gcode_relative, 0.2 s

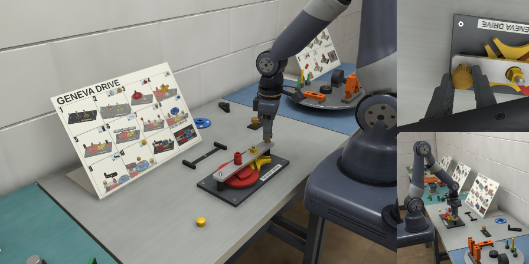R 347 45 942, 0 0 -100, -40 92 0, 25. Base. Camera -114 807 1406, 63 -63 -46, -72 -69 -4

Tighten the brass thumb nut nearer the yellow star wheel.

G91 G1 X0.1 Y0.0 Z-1.0 A0.0 B0.0 C0.0 S0.4
